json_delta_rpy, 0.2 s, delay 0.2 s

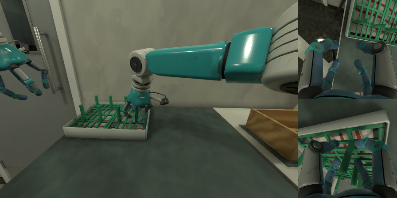R 571 97 73, 31 20 -93, -52 85 1, 45, tips 0 -29 123, 29 0 123, 0 29 123, -30 0 123. L 472 388 189, 29 -18 -94, 82 -46 34, 45, tips 0 29 123, 30 0 123, 0 -29 123, -30 0 123. Base. Head 6 20. Camera 169 9 286, 93 9 -34, 10 -100 0

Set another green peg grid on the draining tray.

{"right": {"position": {"x": 0.9, "y": 0.0, "z": 9.2}}}
